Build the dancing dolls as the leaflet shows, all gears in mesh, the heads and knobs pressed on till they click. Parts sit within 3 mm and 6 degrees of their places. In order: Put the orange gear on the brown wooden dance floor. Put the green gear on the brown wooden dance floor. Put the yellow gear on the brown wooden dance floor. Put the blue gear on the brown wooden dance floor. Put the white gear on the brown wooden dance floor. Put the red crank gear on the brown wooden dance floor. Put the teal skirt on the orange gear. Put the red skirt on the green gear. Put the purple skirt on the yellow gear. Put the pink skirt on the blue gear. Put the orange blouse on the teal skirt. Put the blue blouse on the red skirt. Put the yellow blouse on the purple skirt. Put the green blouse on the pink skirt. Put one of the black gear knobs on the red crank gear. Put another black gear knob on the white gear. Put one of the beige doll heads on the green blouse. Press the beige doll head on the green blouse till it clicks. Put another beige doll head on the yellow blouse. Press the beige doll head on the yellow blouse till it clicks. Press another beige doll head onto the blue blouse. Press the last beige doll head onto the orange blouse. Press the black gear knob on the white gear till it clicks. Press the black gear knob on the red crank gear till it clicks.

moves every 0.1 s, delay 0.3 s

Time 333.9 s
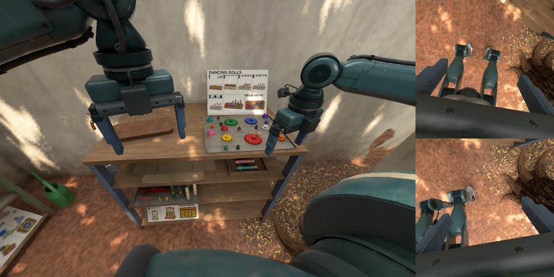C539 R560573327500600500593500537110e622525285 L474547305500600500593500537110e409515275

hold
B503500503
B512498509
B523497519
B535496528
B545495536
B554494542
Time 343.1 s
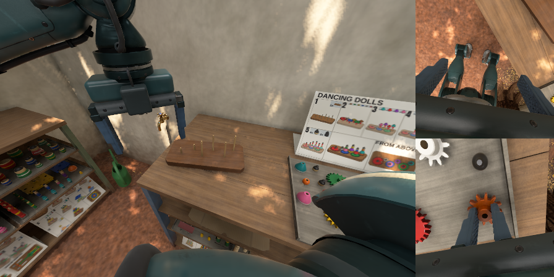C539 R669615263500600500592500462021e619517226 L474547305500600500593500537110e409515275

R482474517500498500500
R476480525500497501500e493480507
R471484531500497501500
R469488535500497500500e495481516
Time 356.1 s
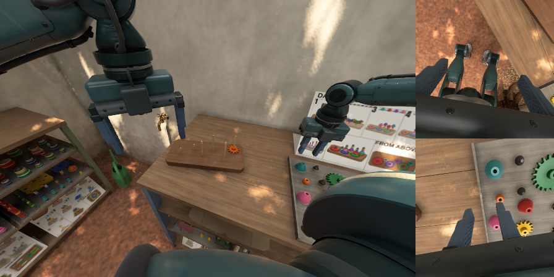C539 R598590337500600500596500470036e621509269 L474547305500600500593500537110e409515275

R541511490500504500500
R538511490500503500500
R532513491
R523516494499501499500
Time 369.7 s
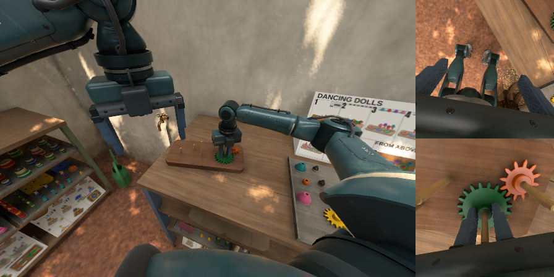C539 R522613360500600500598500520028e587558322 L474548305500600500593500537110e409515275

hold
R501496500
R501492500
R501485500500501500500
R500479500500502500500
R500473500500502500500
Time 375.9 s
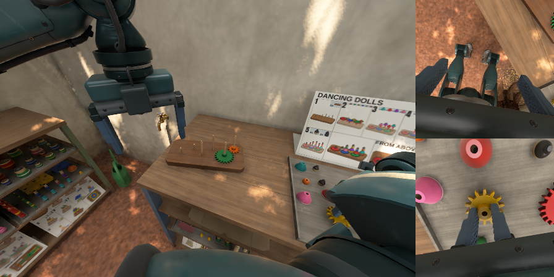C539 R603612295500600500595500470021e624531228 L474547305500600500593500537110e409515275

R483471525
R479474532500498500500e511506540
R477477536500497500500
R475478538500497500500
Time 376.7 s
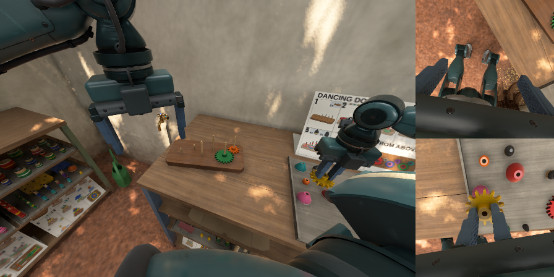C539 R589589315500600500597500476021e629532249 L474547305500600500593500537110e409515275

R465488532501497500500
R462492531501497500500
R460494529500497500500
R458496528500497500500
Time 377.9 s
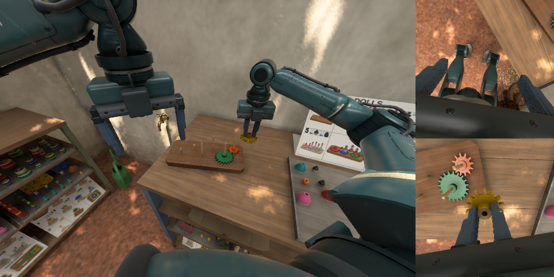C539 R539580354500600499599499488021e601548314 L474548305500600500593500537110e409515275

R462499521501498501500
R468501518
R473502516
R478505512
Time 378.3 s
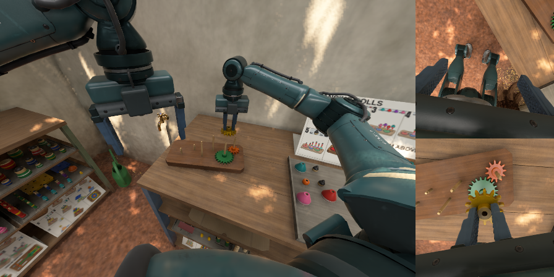C539 R522580364501600499600499491021e585545325 L474548305500600500593500537110e409515275

R483507508
R490510505
R496512502500500500500
R499513500
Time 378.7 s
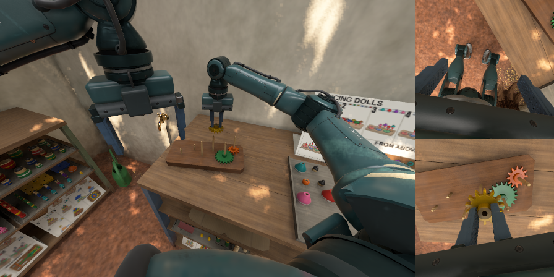C539 R510582371500600500600500492021e570545330 L474548305500600500593500537110e409515275

R500512499
R501510500
R502507500
hold
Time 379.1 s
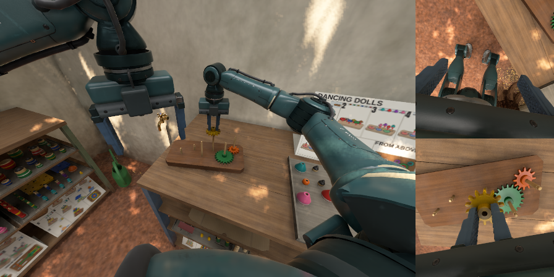C539 R509587371500600500600500492021e570548330 L474548305500600500593500537110e409515275

hold
R500500500
hold
hold
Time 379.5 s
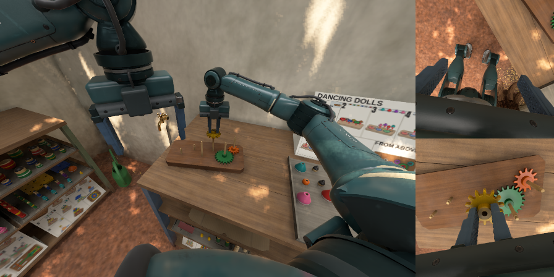C539 R509589371500600500600500492021e570548330 L474548305500600500593500537110e409515275

R500502500
R499503500
R499504500
R499504500
R500504500
R500504500
R500504500
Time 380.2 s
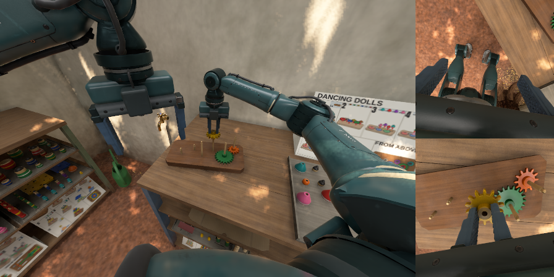C539 R509590371500600500600500492021e570549330 L474548305500600500593500537110e409515275

R500504500
R500504500
R500504500
R500504500
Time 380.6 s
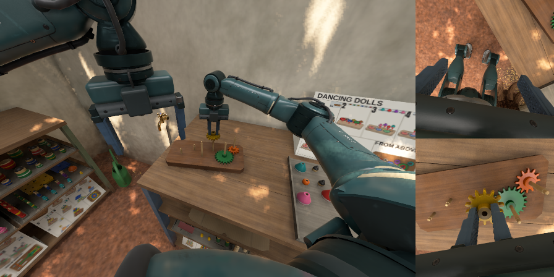C539 R509592371500600500600500492021e570550330 L474548305500600500593500537110e409515275

R501505500
hold
hold
hold
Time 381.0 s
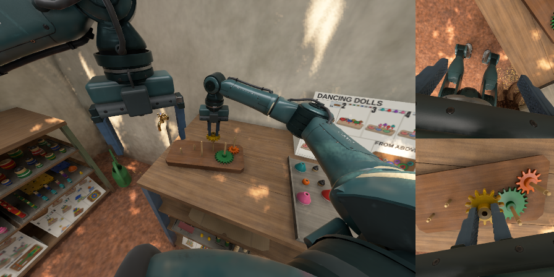C539 R509593372500600500600500492021e570551330 L474548305500600500593500537110e409515275

hold
hold
R499502500
R499505500e501498500
R499510500
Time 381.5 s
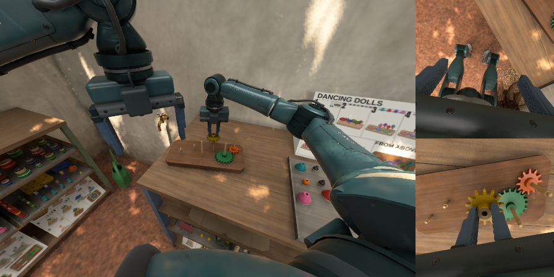C539 R509594371500600500600500492021e571551330 L474548305500600500593500537110e409515275

R499513500
R499515500
R500515500
R500514500
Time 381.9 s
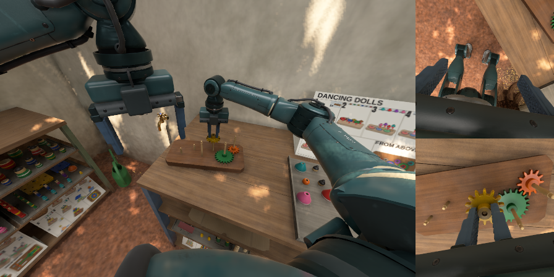C539 R509596371500600500600500492021e571551330 L474547305500600500593500537110e409515275

R499515500
R499515500
R499514500
R499511499
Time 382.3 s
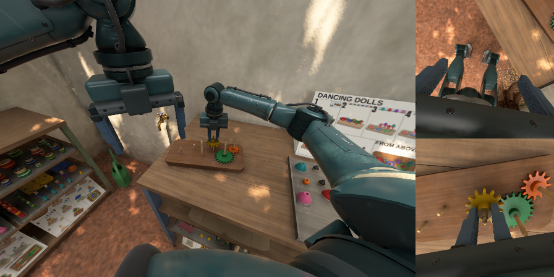C539 R509603371500600500600500492021e571554329 L474547305500600500593500537110e409515275

R499509499
R499506500
R500505500
R500504500
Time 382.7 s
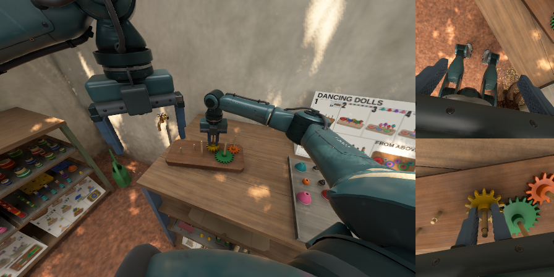C539 R509608371500600500600500492021e571556329 L474547305500600500593500537110e409515275

R500505500
R500504500
R500504500
hold
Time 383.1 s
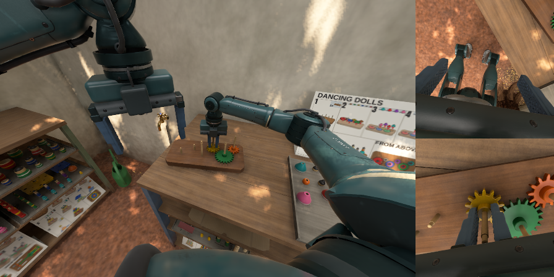C539 R509610371500600500600500492021e571557329 L474547305500600500593500537110e409515275

hold
hold
R500500501500500500515
hold
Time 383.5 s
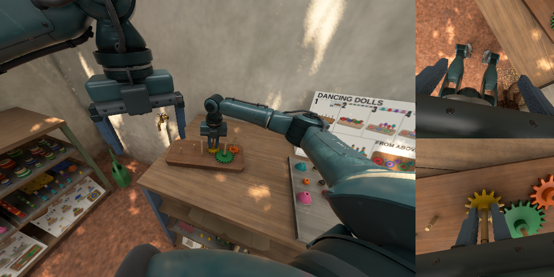C539 R509612371500600500600500492021e571557328 L474547305500600500593500537110e409515275

hold
R500499500
hold
hold
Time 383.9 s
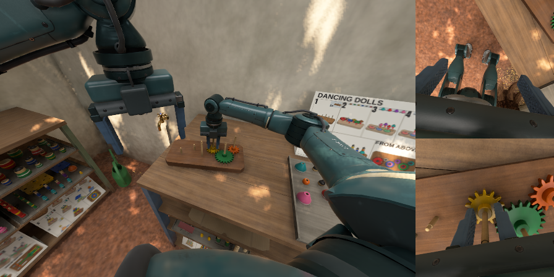C539 R509612372500600500600500492036e571557329 L474547305500600500593500537110e409515275

hold
R500497500
R500493500
R500485500
R499479500
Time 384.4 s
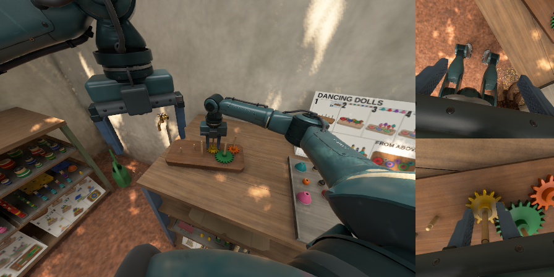C539 R509611371500600500600500492036e571557329 L474547305500600500593500537110e409515275

R499473499500501500500
R499469499
R500468500500501500500e500483502
R501469500500501500500
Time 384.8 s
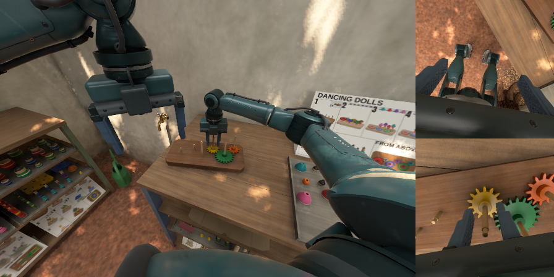C539 R509604372500600500600500492036e571554329 L474547305500600500593500537110e409515275

R505474498500502500500
R510481496
R518490492
R526496490500501500500
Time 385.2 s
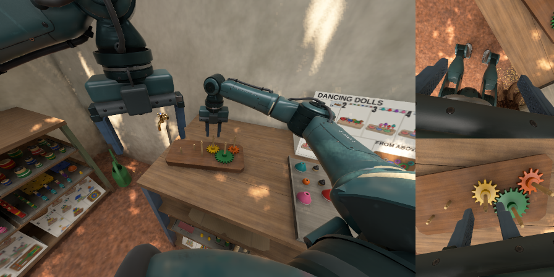C539 R509592371500600500600500491036e571549330 L474547305500600500593500537110e409515275

R535500487499502499500
R542501485499503499500
R546500484500503500500
R549499484500503500500
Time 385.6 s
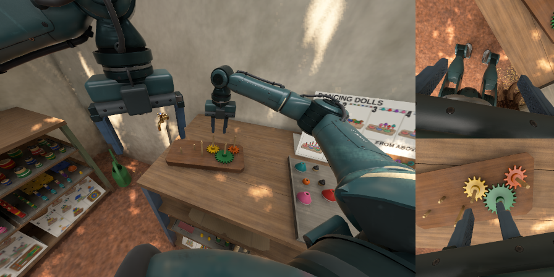C539 R518587367500600500599500489036e582547326 L474547305500600500593500537110e409515275

R549499483499503500500
R547499481499503500500
R547498481500503500500
R547499481500503500500
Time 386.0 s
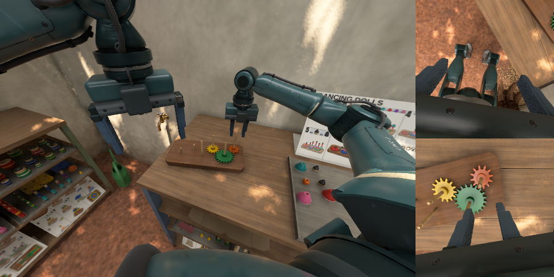C539 R538587360500600500599500484036e600547316 L474547305500600500593500537110e409515275

R548500482499503500500
R548502482499503500500
R549503482500503499500
R549502483500503499500
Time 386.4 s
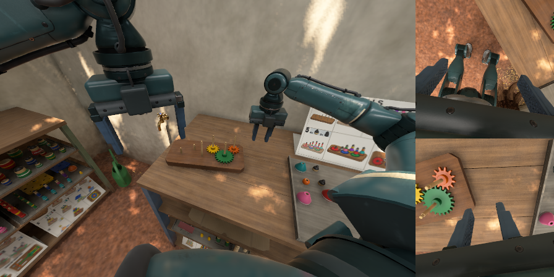C539 R558586352499600501598501480036e615545300 L474547305500600500593500537110e409515275

R550501483499503500500
R548502484499503500500
R548505484500504500500e512492461
R547507485500504500500
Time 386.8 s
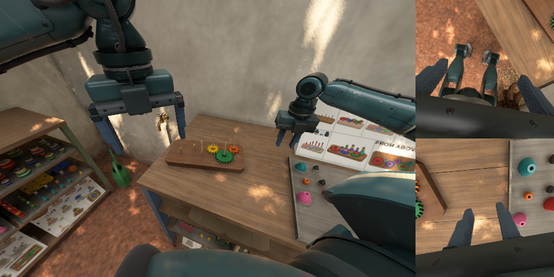C539 R579587344500600500597500475036e625540282 L474547305500600500593500537110e409515275

R548506484500503500500
R549505482500503499500
R547505483500503499500
R547506485500503500500e502498474
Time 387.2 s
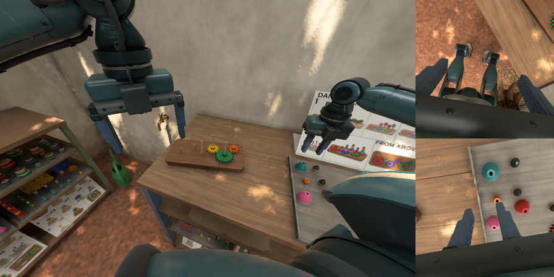C539 R600589337499600500595501470036e629536265 L474547305500600500593500537110e409515275

R547507486500503500500
R548507486
R548508486499502499500
R548508487500503499500
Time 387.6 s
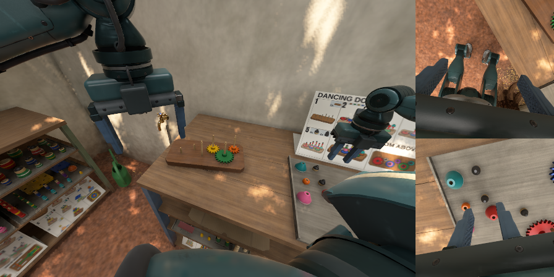C539 R618591330500600500594500467036e629534256 L474547305500600500593500537110e409515275

R548506488
R546504490500502500500
R541505489
R536509488e500506499
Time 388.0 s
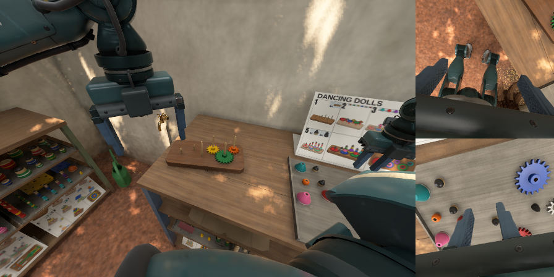C539 R641596323500600500593500463036e629534249 L474548305500600500593500537110e409515275

R530516489
R521523492
R512526495
R506527497
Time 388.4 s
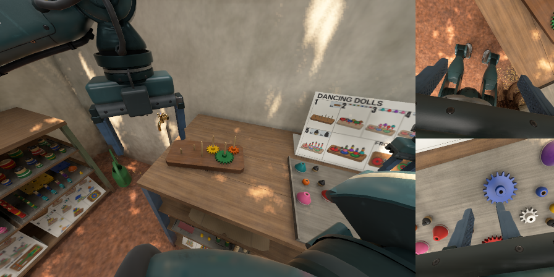C539 R658598318499600500592501462036e629535250 L474547305500600500593500538110e409515275

R502524498
R501519499
R501515499
R500513500
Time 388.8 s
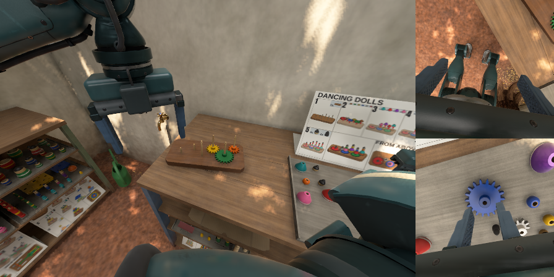C539 R663609316499600500592500462036e629537251 L474547305500600500593500537110e409515275

R499510500
R499507500
hold
hold
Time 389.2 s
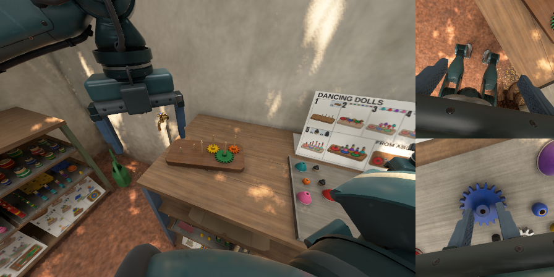C539 R663615316500600500592500462036e630538252 L474547305500600500593500537110e409515275

R500500500500501500494
hold
R500500500500500500494
hold
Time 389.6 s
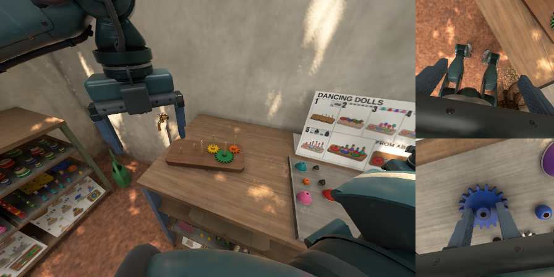C539 R663617316500600500592500462034e630538253 L474547305500600500593500537110e409515275

R500500500500500500494
hold
R500500500500500500494
hold
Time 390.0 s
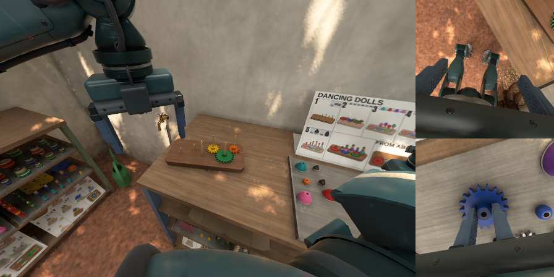C539 R663617316500600500592500461022e630538253 L474547305500600500593500537110e409515275

R500500500500500500494
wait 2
R500497500
R500493500
R499486500500499500500
R498479501
R494472502500498500500
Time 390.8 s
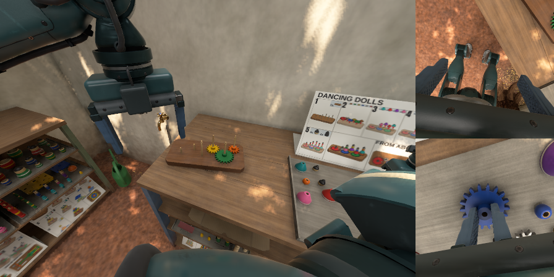C539 R663616316500600500592500461021e629538252 L474547305500600500593500537110e409515275

R488468504500498500500
R478470507500498500500
R469475510500498500500
R462481512500497500500e500499499
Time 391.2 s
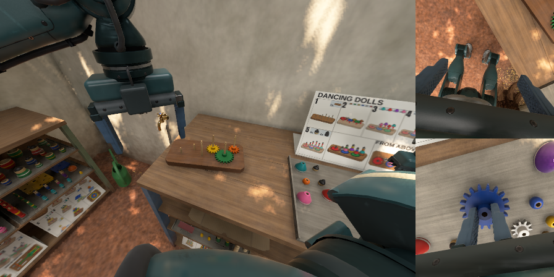C539 R660604317500600500593500464021e629535250 L474547305500600500593500537110e409515275

R458486513500496500500
R454488513500496501500
R452489513499496501500
R451488514500496501500
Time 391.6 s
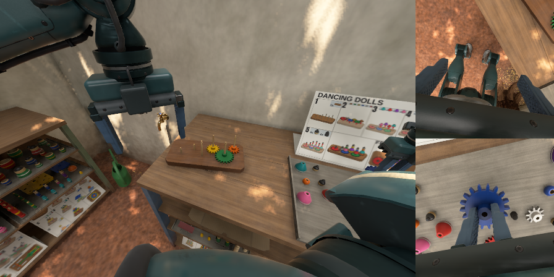C539 R647596321501600500594499467021e629533248 L474547305500600500593500537110e409515275

R450487514500495500500
R451487513500495500500
R454488513500495501500
R454489513500495501500
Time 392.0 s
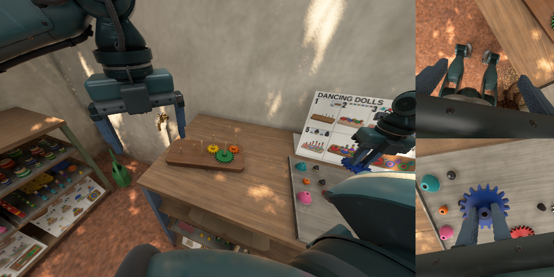C539 R623590328500600500596500474021e629533253 L474547305500600500593500537110e409515275

R452490513500495500500
R453491513500495500500
R454493512500495501500
R453493512500495501500
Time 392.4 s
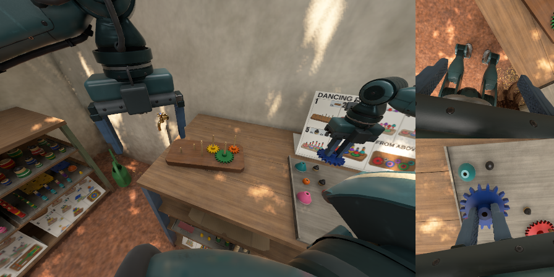C539 R603585334501600500598499481021e629534263 L474547305500600500593500537110e409515275

R450492512500495500500
R451493512500495500500
R452495513500495500500
R453495513500495501500e479509542
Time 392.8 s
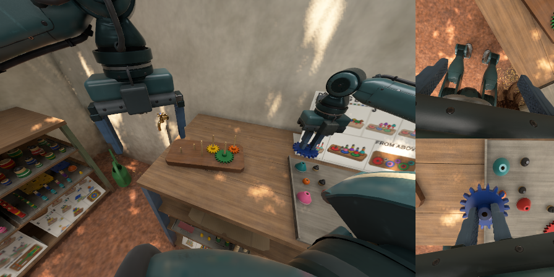C539 R586582339500600500599500487021e627537274 L474547305500600500593500537110e409515275

R453495513500495501500
R453498512500495500500e474507539
R452501512500495500500
R451500513500496500500
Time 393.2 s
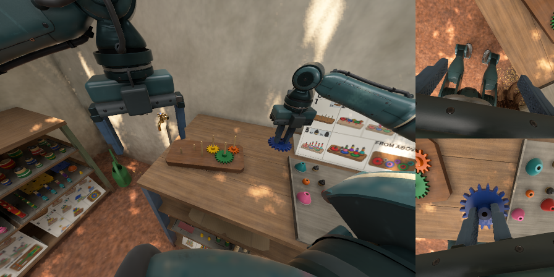C539 R565580344500600500600500495021e620543293 L474548305500600500593500537110e409515275

R449500513500496500500
R448499514501496500500
R448499514501496501500e459495529
R450500512500496501500e461490524
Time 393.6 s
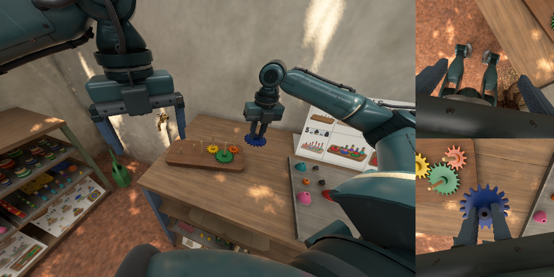C539 R541580351500600499600500502021e602547314 L474548305500600500593500537110e409515275

R451501511500496500500
R454503510500497500500
R458503510501497501500
R462502509501498501500
